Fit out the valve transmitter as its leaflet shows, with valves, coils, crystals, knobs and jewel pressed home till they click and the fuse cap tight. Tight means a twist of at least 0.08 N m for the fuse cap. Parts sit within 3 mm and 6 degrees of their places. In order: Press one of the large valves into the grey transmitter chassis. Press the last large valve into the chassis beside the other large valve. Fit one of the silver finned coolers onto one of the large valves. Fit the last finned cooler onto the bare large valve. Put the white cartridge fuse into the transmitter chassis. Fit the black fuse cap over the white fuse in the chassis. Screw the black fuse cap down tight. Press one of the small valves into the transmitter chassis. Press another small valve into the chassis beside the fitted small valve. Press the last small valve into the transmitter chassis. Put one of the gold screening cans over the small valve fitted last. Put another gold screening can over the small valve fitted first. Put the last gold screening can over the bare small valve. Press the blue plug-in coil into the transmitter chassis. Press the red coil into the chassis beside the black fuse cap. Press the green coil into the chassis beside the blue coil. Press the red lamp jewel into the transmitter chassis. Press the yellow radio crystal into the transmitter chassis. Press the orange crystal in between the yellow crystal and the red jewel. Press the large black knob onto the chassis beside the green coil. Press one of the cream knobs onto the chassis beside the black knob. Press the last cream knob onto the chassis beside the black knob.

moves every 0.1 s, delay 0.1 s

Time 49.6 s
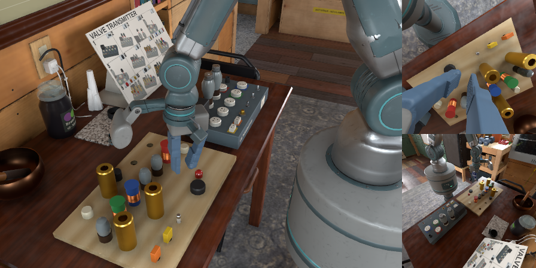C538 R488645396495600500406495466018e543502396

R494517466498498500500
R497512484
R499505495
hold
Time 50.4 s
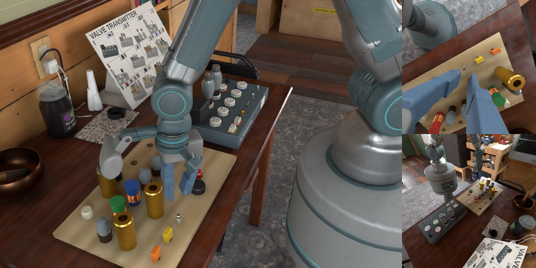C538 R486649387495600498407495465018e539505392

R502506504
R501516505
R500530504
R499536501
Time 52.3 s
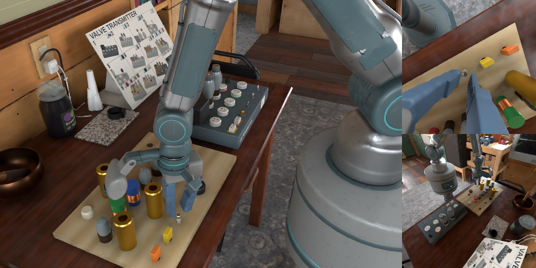C538 R487666389495600498407495465018e526515392

R501509501
R501510500
R502511500
R503509500
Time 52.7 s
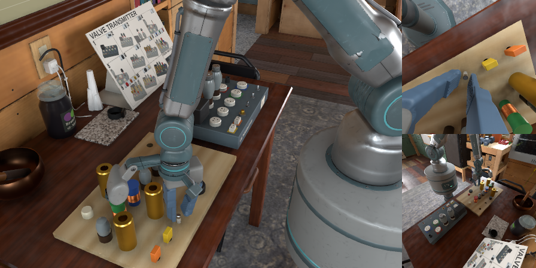C538 R487670389496600498407495465018e523517392

R503505501
R503501501
hold
hold
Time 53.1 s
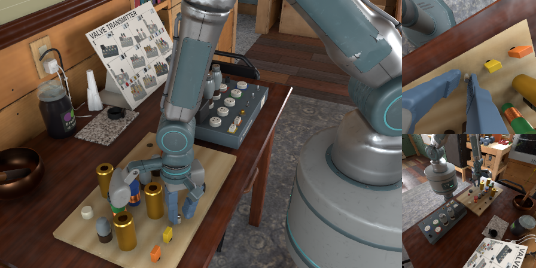C538 R487671389495600498407495465018e522518392

R501501500500500500482
hold
hold
hold
hold
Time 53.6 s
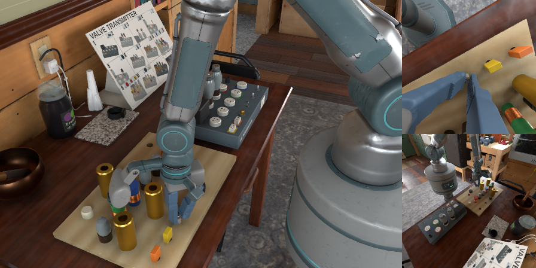C538 R487671389495600498407495465008e522518392

hold
R502499500
R502495500
R502490501
R502484501
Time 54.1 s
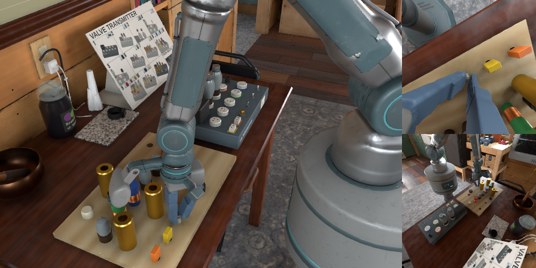C538 R487670389495600498407495465008e524516392

R501482500
R501488500
hold
hold
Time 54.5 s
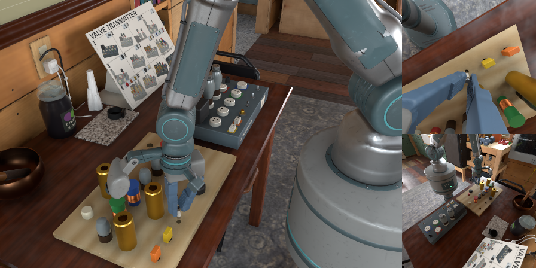C538 R487664389495600498407495464008e527513392

hold
R501500500
R501492500
R501478501
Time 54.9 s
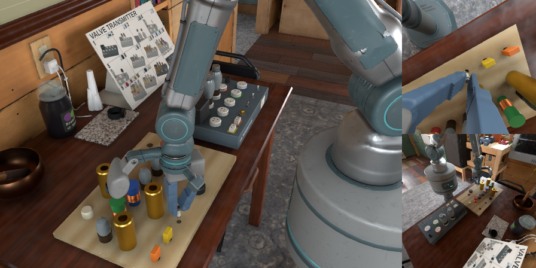C538 R487664389496600498407495465008e528512392

R503464508
R506456520
R509459535
R511469549
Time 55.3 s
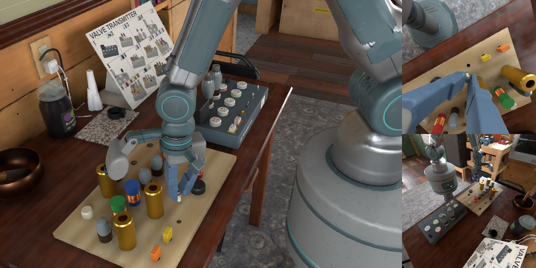C538 R489649394495600498407495464008e542502397

R514481559
R517489564
R518492566
R517491567
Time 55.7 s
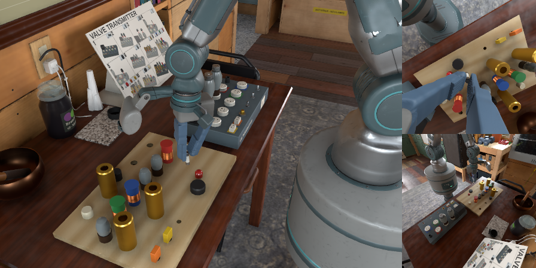C538 R494641418495600497407494464008e551499408

R516490567
R516490567
R516490567
R517490566
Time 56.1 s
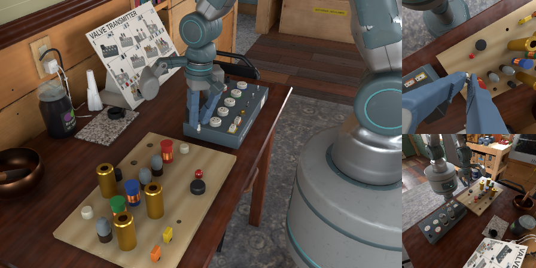C538 R501636445495600497407494465008e556498419

R517490565
R517490565
R517491565
R517492564
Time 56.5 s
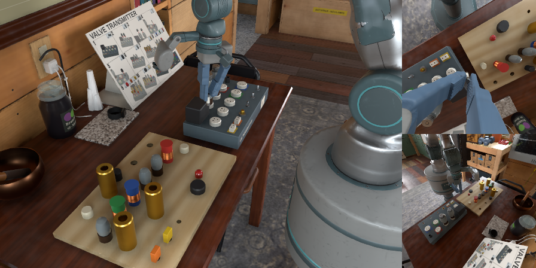C538 R508631472495600497407494465008e560500429

R517493564
R517493565
R517493566
R516491566
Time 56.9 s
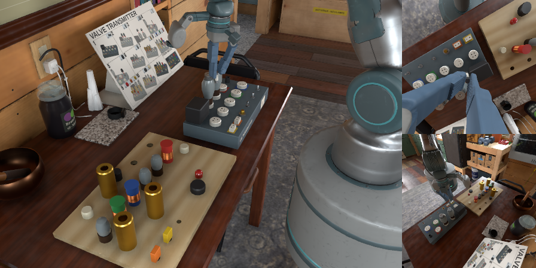C538 R515628498495600497407494465008e562505442

R515490565
R514490564
R513492563
R513494564
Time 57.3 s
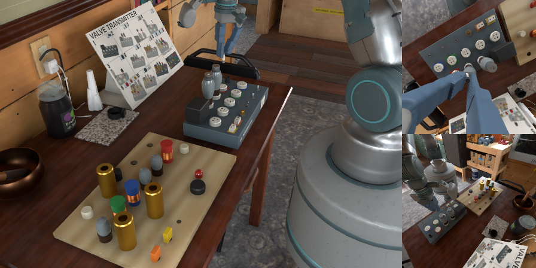C538 R521623525495600497407495464008e563514456

R512507559
R511528550
R508547533
R504558514
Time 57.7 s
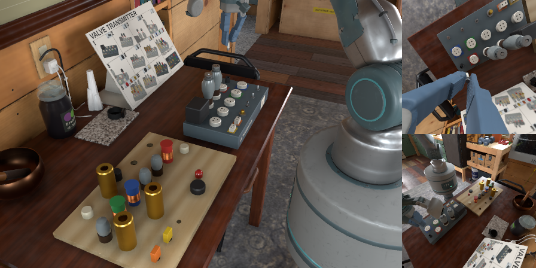C538 R526629548496600497407495465008e563529471

R501556500502500501500
R500547495
R501531496
hold
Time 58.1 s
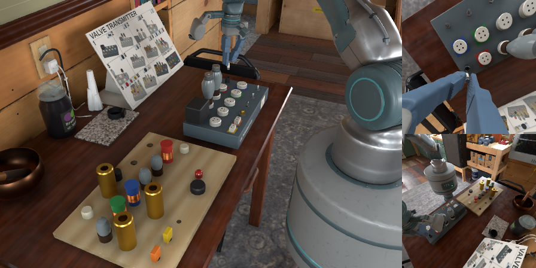C538 R527650550495600498407495464008e561537476

R500504498
R500500498
hold
hold
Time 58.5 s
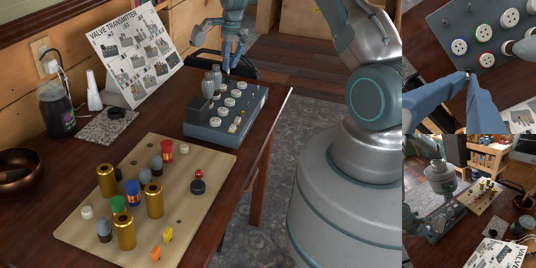C538 R527652550495600498407494465008e561537476

hold
R499500497
hold
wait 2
R500503499499500501500
